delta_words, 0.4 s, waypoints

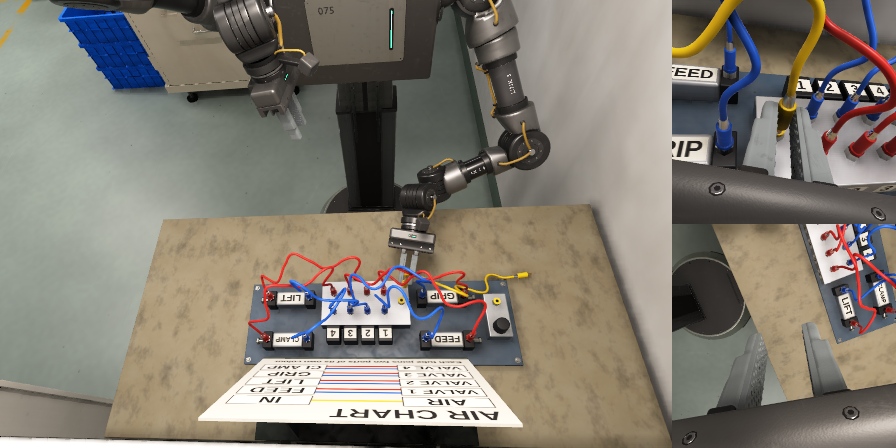R -135 554 534, 20 97 -12, -16 -9 -98, 30. L 73 929 360, -22 38 -90, -97 0 23, 12. Base. Camera 1048, -9 87 49, 99 11 0

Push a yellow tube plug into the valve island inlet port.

R right 1 L left 3 down 16 near 24 tipaway 0 close 12 B500500500
